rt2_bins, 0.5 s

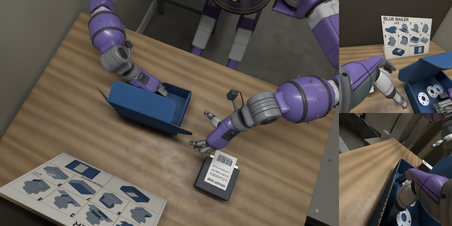R 459 -163 836, 0 2 -100, 3 100 2, 96, tips 15 -12 123, 24 105 125, 6 106 125, -10 40 66. L 568 63 977, -20 -57 -80, -98 5 21, 89, tips 15 6 125, 21 -99 126, 4 -99 126, -13 -100 122. Base. Camera 784 54 1792, -27 -12 -96, -38 92 -1

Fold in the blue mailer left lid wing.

0 128 128 121 128 128 128 1 128 128 128 128 128 128 128 128 128 128 128 128 129 108 121 128 128 128 18 128 128 128 128 128 128 128 128 128 128 128 128 128 128 128
